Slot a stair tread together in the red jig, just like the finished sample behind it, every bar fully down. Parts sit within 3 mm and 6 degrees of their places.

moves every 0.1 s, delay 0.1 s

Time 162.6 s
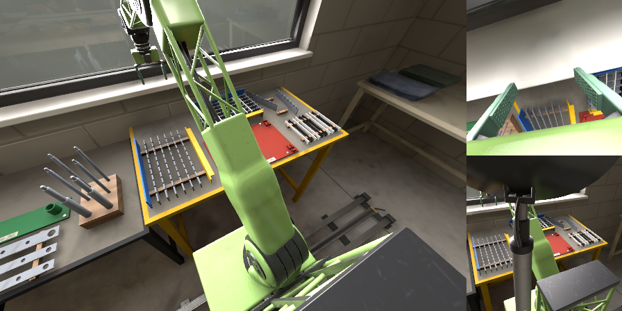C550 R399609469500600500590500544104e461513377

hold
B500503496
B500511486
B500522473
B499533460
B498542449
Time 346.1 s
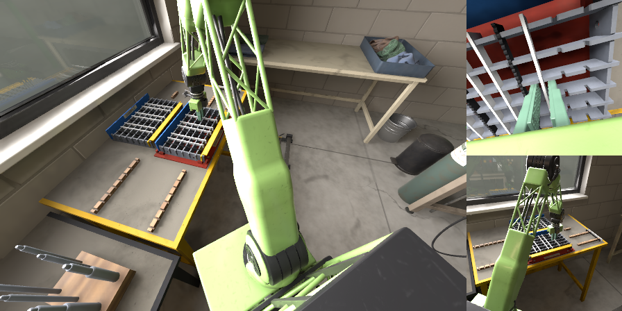C550 R457648439500600500528500596015e488497370

R506463514
R512476527
R517492541
R520502548
R520505547
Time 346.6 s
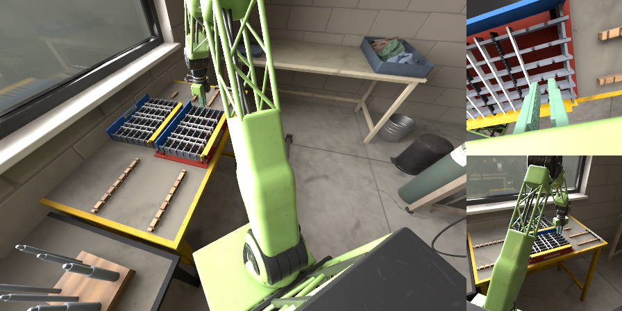C550 R465637456499600500528501596015e494498374

R520506547
R520507548
R521507547
R520507547
R520506547
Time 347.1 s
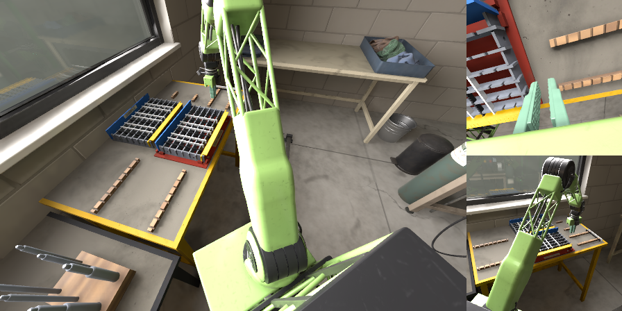C550 R476640482499600499528501596015e500511391

R520507547
R520507547
R520507547
R520506547
R520506547
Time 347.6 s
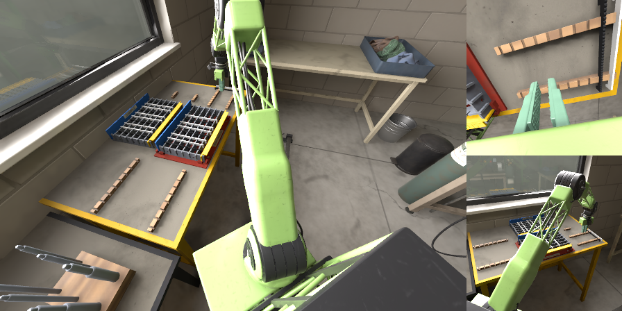C550 R488644509500600499528501596015e506527408

R520507547
R520507546
R518508541
R514509534
R510510524
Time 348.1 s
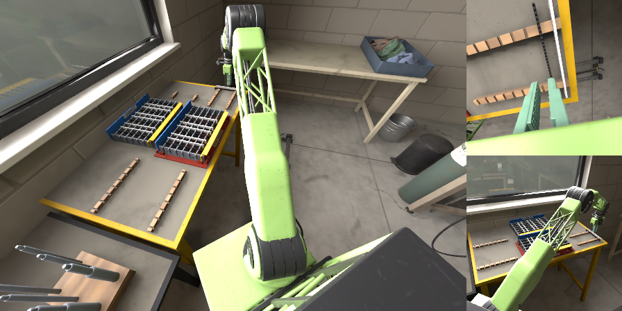C550 R499648532499600499528501596015e512548423

R506510514
R502505506
hold
hold
R494508500
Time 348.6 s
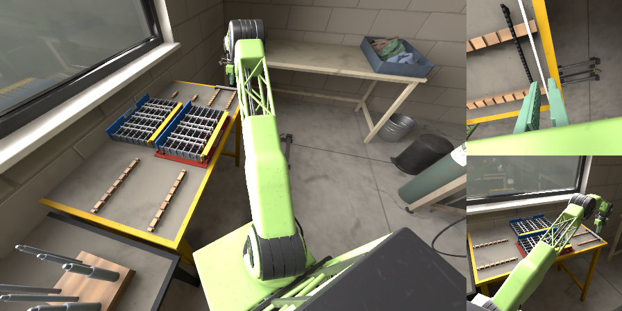C550 R500650536500600500528500596015e512552426

R488515501
R487519502
R490516502
R492514502
R494513502
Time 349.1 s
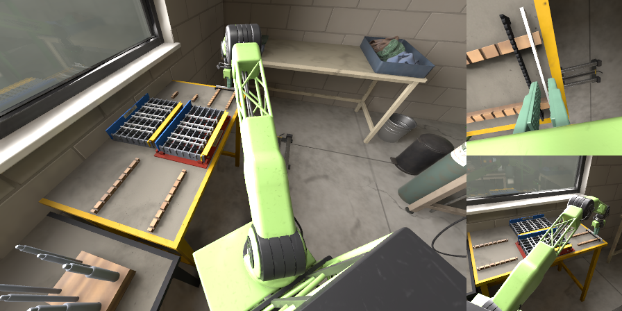C550 R494659537500600500528500596015e509557429

R497507501
hold
R500499500501500500485
hold
hold
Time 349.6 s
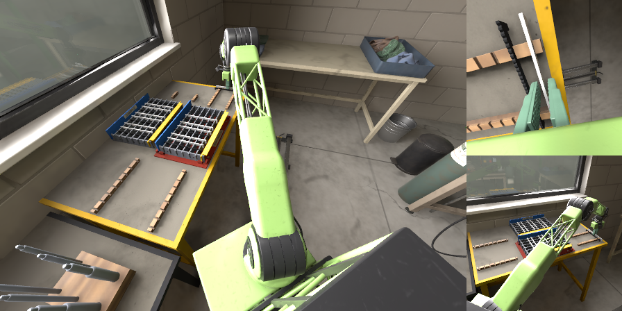C550 R494661537500600501528499596004e508558429

hold
hold
hold
hold
hold
R500488500
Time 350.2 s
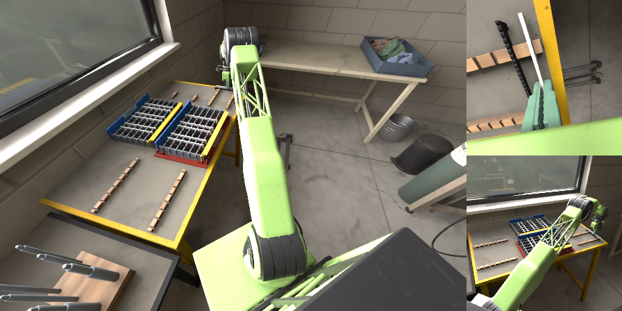C550 R494660537500600501528499596003e508558429

R500475499
R499461498
R497457494
R492464477
R486478460
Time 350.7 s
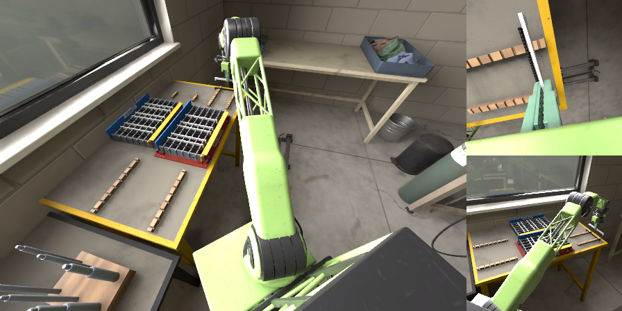C550 R491642530500600501528499596003e508546422

R482491451
R482498449
R482500449
R481500449
R482500449
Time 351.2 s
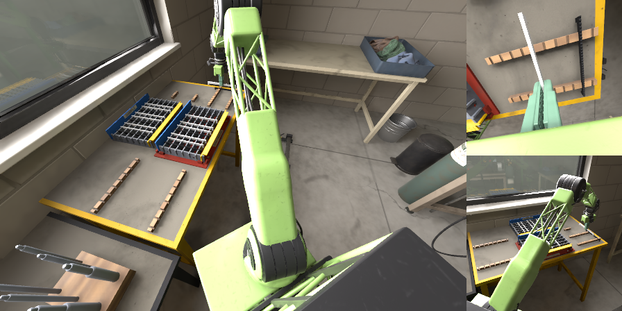C550 R480641502500600501528499596003e502523404

R482500449
R482500449
R482500449
R481500450
R481500450
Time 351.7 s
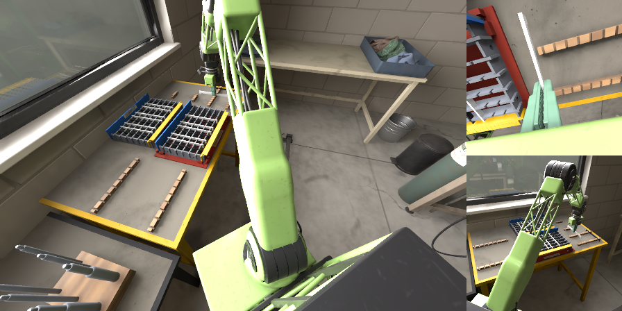C550 R471641476500600501528499596003e497508387

R482501449
R482501450
R484502455
R486504462
R490506474
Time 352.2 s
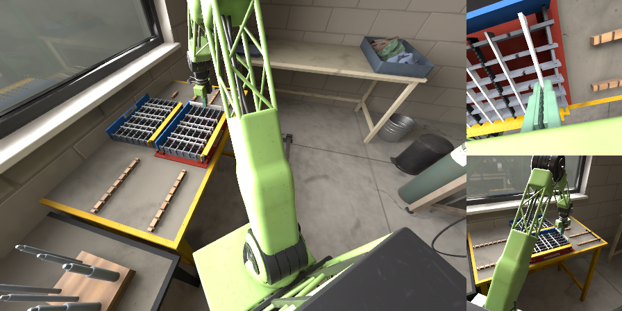C550 R461643449500600501528499596003e491498373

R494508484
R498505493
hold
hold
hold
R500504501
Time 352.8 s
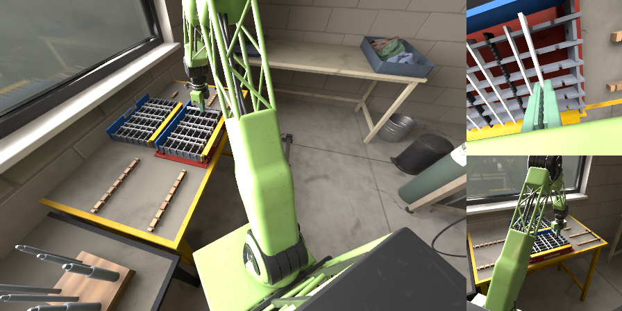C550 R460644447500600501528499596003e490498372

R500509501
R500511501
R500511500
R500511500
R500510500
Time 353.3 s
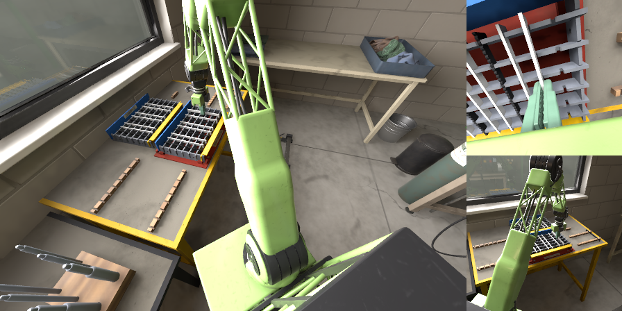C550 R460650447500600501529499596003e489501375

R500508500
R500507500
R500504500
hold
hold
R500503500500500499510
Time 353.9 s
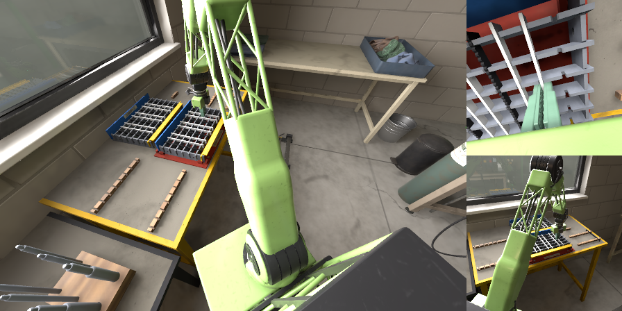C550 R460652447500600501529499596003e488502376

R500502500499500499509
R500500500
R500496500500500500500
R500489500
R501479500
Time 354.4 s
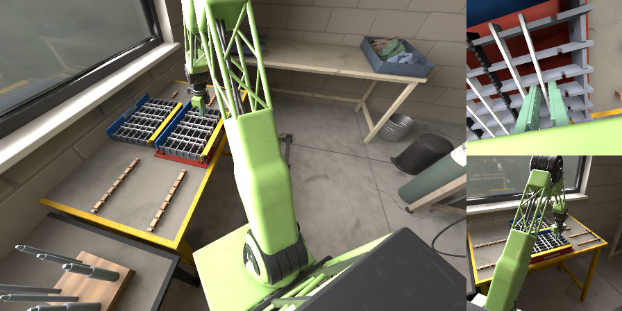C550 R460650447500600500529500596015e488501375

R503468504
R505463512
R511475526
R518491540
R521503547
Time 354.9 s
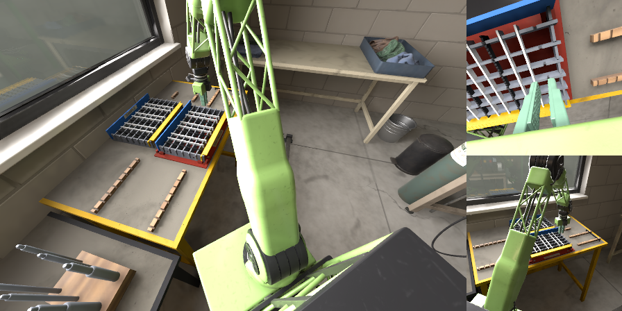C550 R465637458500600500529500596015e494499374

R521506546
R520507545
R521508546
R521507546
R520507546
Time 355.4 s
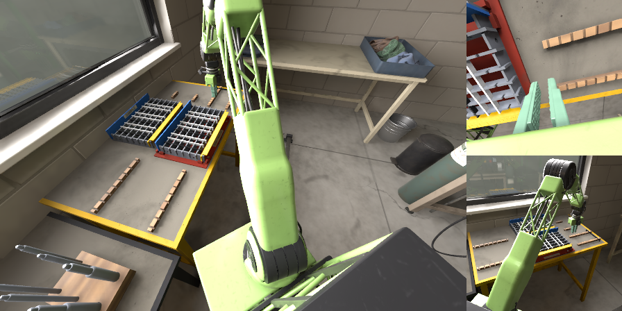C550 R478641486500600500529500596015e500511391

R520507546
R521508546
R521507545
R520507546
R521507546
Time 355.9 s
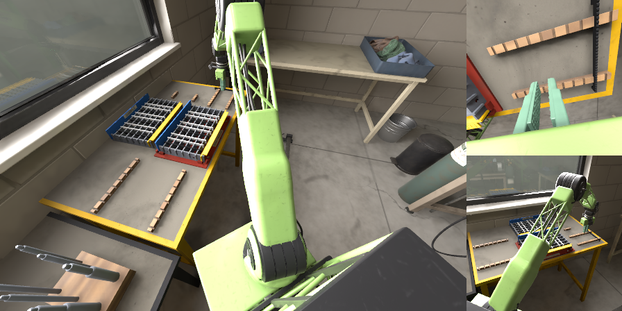C550 R490644511500600500529500596015e506527408

R520508544
R518509539
R515510533
R510510523
R505509513
